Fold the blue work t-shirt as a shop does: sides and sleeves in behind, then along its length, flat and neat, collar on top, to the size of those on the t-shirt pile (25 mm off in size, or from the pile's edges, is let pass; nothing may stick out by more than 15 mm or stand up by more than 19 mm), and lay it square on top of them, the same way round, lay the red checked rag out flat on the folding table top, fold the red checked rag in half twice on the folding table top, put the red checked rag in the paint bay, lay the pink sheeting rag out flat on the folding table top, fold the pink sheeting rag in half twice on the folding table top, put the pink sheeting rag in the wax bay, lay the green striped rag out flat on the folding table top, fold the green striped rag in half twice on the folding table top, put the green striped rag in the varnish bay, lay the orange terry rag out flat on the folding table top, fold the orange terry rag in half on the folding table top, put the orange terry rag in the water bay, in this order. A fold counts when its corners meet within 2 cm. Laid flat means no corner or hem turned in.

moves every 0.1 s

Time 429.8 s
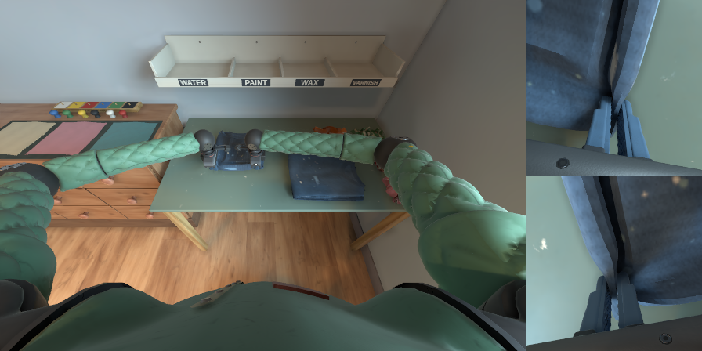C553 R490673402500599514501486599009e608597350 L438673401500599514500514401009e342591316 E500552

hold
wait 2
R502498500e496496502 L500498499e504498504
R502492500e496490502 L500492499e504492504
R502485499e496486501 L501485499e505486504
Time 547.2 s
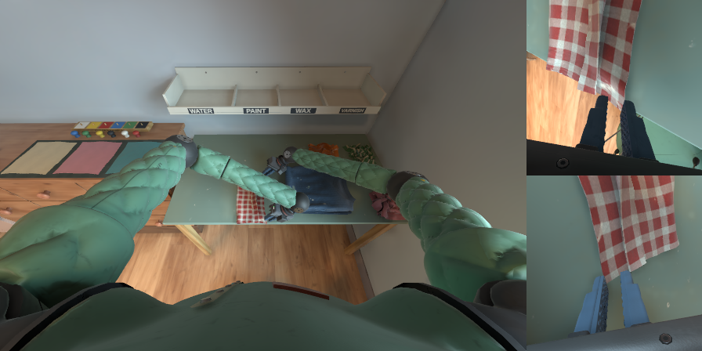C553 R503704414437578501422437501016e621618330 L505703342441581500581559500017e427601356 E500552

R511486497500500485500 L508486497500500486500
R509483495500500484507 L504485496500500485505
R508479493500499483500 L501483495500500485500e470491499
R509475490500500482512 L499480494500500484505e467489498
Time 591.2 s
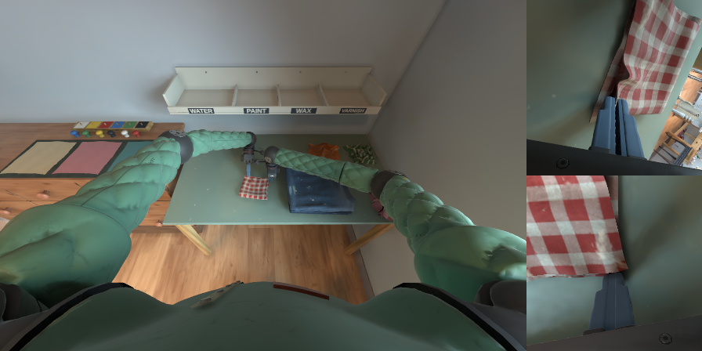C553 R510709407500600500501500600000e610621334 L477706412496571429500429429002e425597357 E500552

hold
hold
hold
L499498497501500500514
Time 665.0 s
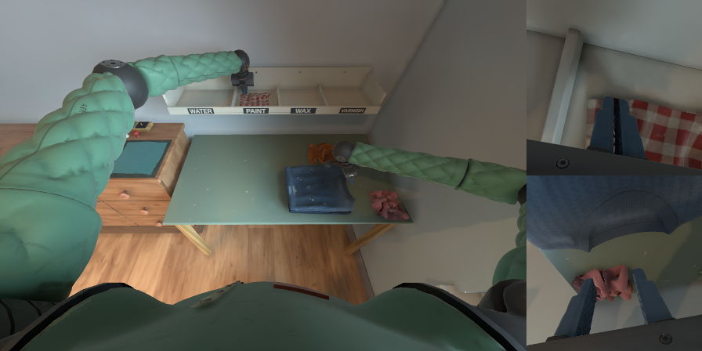C553 R607671380547588500501500600041e672583299 L474622497500589546600500499004e406549365 E500552

hold
hold
L498500499500500500490
hold
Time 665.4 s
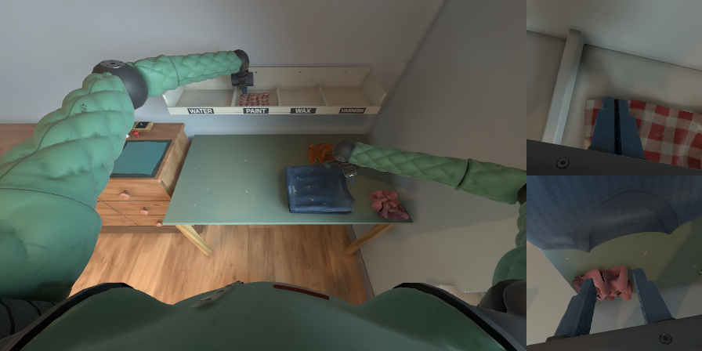C553 R607671380547588500501500600041e672583299 L474621498501589547600500499002e406550365 E500552

hold
hold
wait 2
L498498498
L497494497
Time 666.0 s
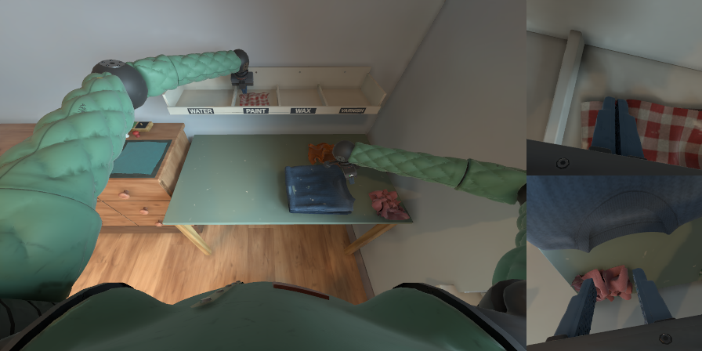C553 R607671380547588500501500600041e672583299 L474621497500589546600500499002e405549365 E500552

L497490497
L497485496
L498482496
L498481496499500500500
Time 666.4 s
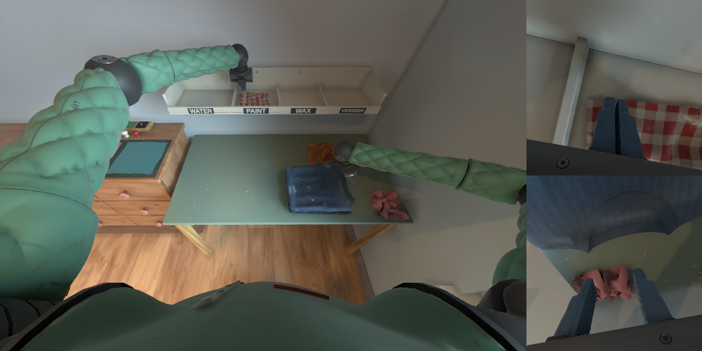C553 R607671380547588500501500600041e672583299 L473615496500589546600500499002e403547364 E500552

L498482496498500500500
L497484495497500500500
L497485495496499500500
Re495504506 L497484494496499500500e517497504
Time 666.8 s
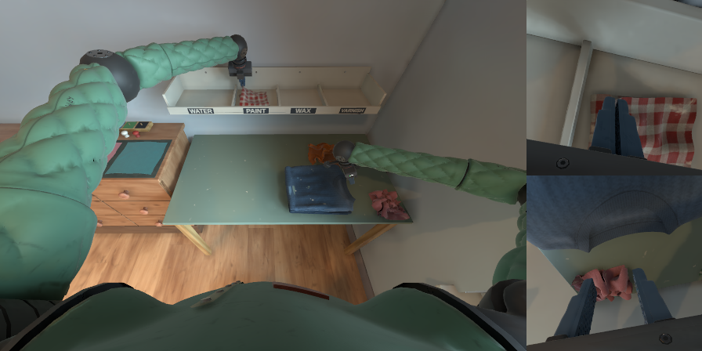C553 R607671380547588500501500600041e672583299 L472609495500591542600500500002e403544364 E500552

L498483494497500500500
L499483494497500500500
L499487494497500500500
L498491495498500500500
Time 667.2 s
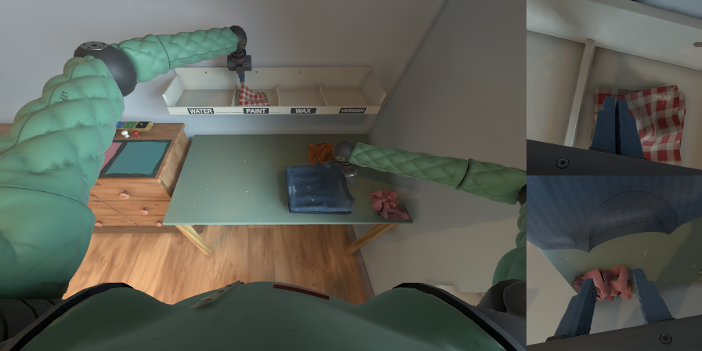C553 R607671380547588500501500600041e672583299 L472603493500593538600500500002e403540364 E500552

L498495497
hold
hold
hold
R496490502501500501503 L499500499
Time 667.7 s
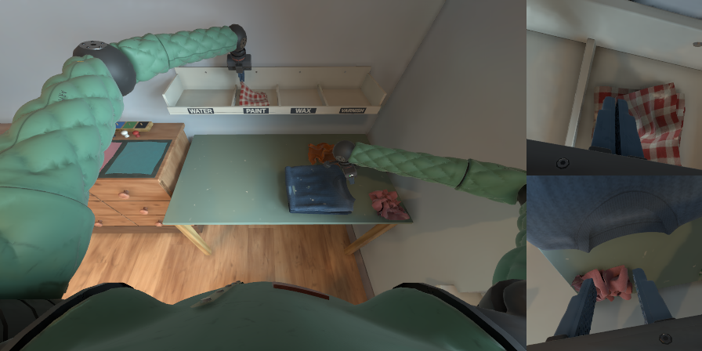C553 R607671380547588500501500600041e672583299 L472603493500593537600500500002e403540364 E500552

R493480507502499501500 L499503501501500500500
R489470512503499502500 L499506502502500500500
R485463515503499503494 L499508503503500499500
R482459517503499504500 L498510503504500499500
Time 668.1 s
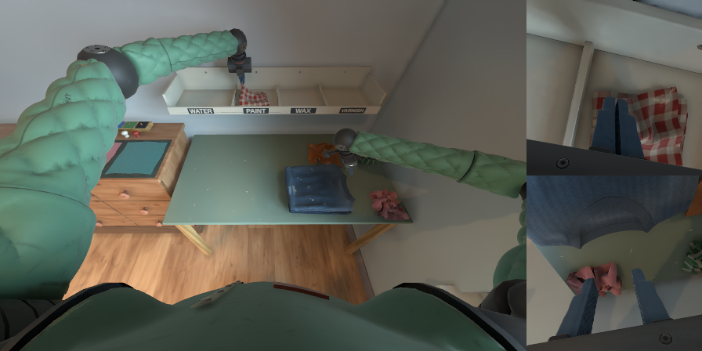C553 R602658386544590504500496600038e672580301 L472606495500592540600500500002e403542364 E500552

R481460519504499504500 L498510503504500500500
R481460520504499504500e491492518 L498509503503500500500
R481463519504499504500e489491520 L499507503503500500500
R480463519504499504500 L499507503504500500500
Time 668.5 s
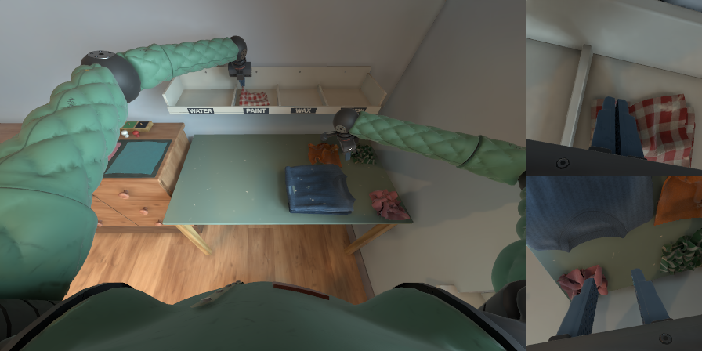C553 R594641395538592510499489599038e670575306 L472611497500589545600500500002e404545364 E500552

R479464517503500504496 L499507502503500500500
R477463518503500504500 L499507502
R475462519503499504495 L499507503e523510505
R474463520502499505500 L499508502
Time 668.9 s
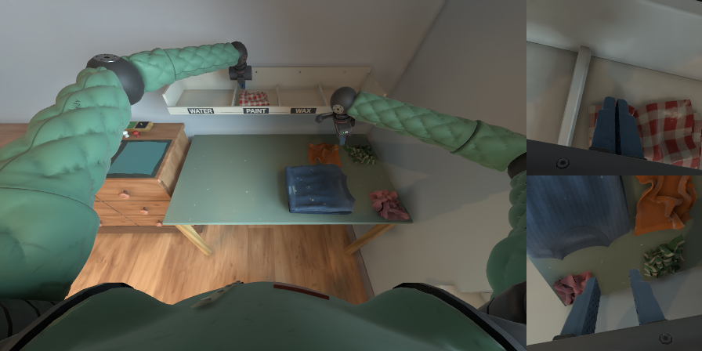C553 R584626403532594514499485599033e666572313 L472615499500589546600500500002e405546364 E500552

R472464521502499505500 L500506502
R472465522503499505500 L500507501
R472466522503499505500 L500506501
R472468521502499505503 L499504500
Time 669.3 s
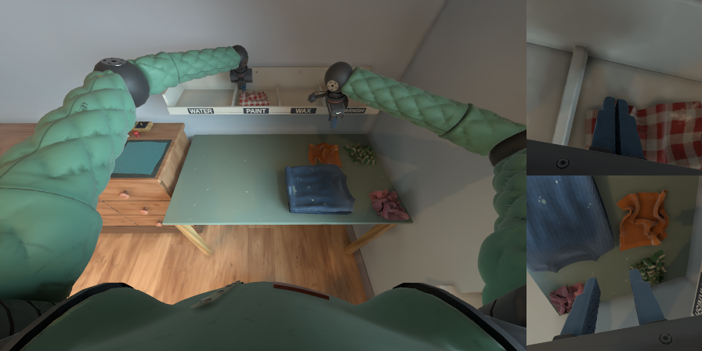C553 R573611414524595518499482598033e659569322 L473619500500589546600500500002e407548365 E500552

R473470520502500505496 L499503500501500500514
R473474518502500505500 L499501500501500500506
R473477517502499504491e477495523 L499500499500500500517
R474479517502499504500 L498498498
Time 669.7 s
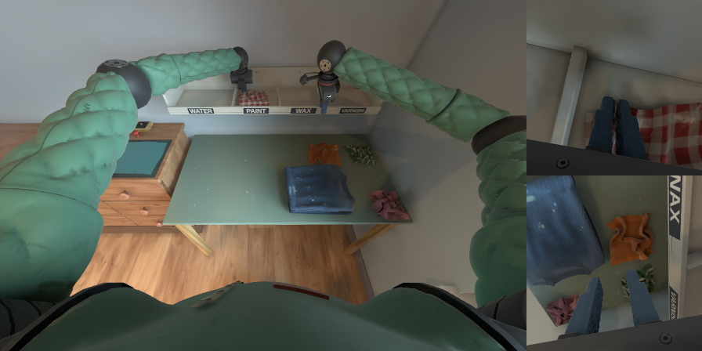C553 R561601422517596520499480598027e651567330 L473620500500589546600500500006e408549365 E500552

R475482515501500504500 L498497497500500500521
R473486517499500504500 L497495497499502501500
R469489520499499504495 L497493497498504502500
R465492525499499504500 L498487495498506502500
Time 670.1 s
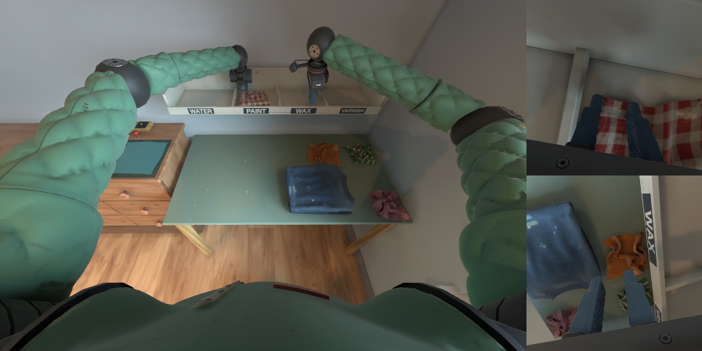C553 R549596431511598519500481598022e641566339 L472619500500589545600502496026e408549365 E500552

R463493529498500504497 L499481492497508503500
R460493531498500505500 L498476490496508504500
R459493531498500505497e451498529 L499475489496508504500
R464494527498500504500 L499479488496509504500
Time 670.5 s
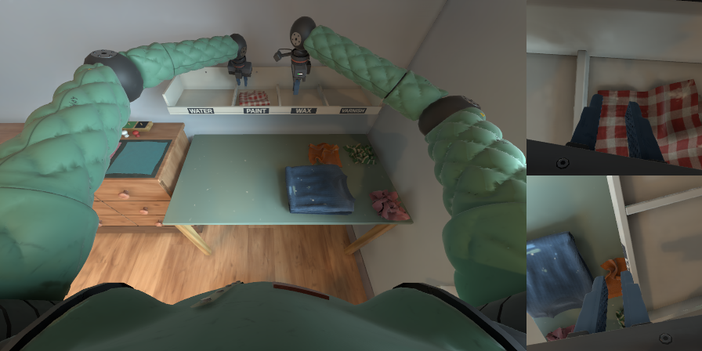C553 R533593445504599515501485599016e625565350 L472609496500592540598507483026e406544364 E500552

R469495524498499504500 L499483488496510504503
R475497519498499503500 L499489489497512504500e513502503
R480498514499500502500 L499496491497514503496e514506504
R482498514499500502500 L500498491496515502500e514510503
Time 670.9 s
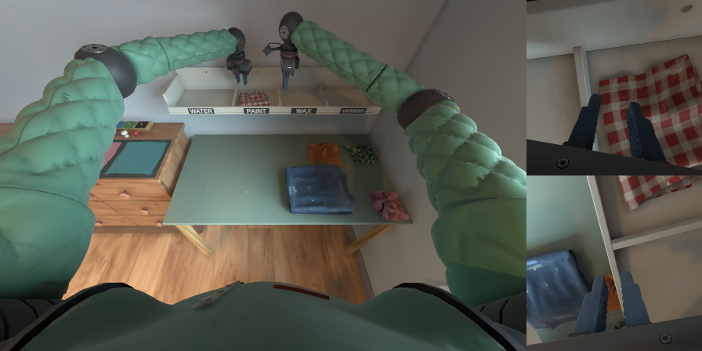C553 R523593453500599511501489599016e612564356 L472606492503594535593511464029e404541363 E500552

R483499514499500501497 L500499490496516502491e515511505
R483500514499500501507 L500498490496517503500
R484500514499500501500 L500497490497516503500
R485501512499500501500 L501499489497516502500
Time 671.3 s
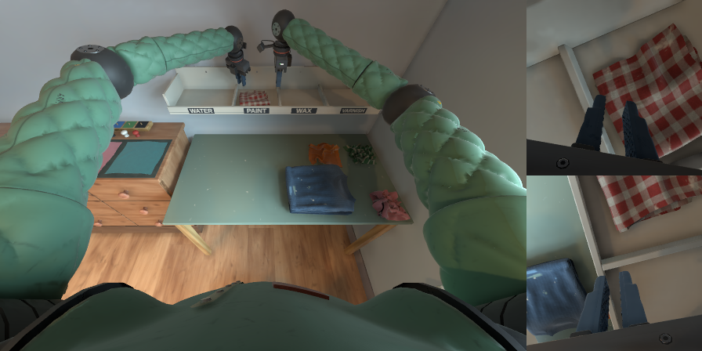C553 R516594460498600509501491600013e602562360 L472606488507596528580512441020e402541362 E500552

R485501511499500501500 L501499489496516502496
R487502511499500500500 L500499489496516502500
R488504511499500501497 L500498490497516502500
R488505510499500501500 L500499490497516503500
